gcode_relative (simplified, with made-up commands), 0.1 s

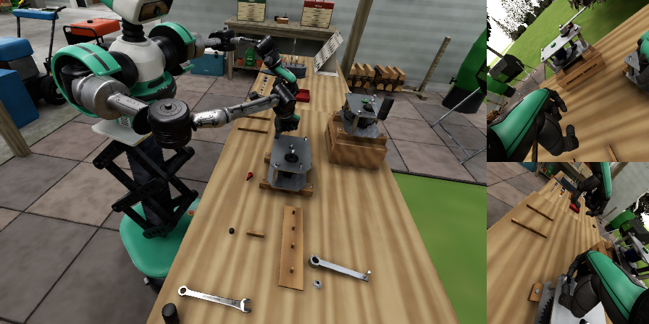R 543 95 963, 0 0 -100, 8 100 0, 5, tips 18 32 108, 19 59 107, 6 44 71, -10 41 63, -21 40 57. L 501 300 1023, 0 0 -100, -97 -26 0, 16, tips 17 -25 106, 17 -68 107, 6 -43 74, -10 -40 66, -21 -39 60. Base. Camera 662 -687 1447, -24 74 -62, 93 35 5

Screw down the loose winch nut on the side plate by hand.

T1 G91 G1 X0.0 Y0.0 Z0.0 A0.0 B0.0 C0.0 S10.8
T1 M100 (thumb) 0.8 -1.3 -0.2
T1 M100 (index) -0.5 2.0 -0.3
T2 G91 G1 X0.0 Y0.0 Z0.0 A0.0 B0.0 C0.0 S16.1
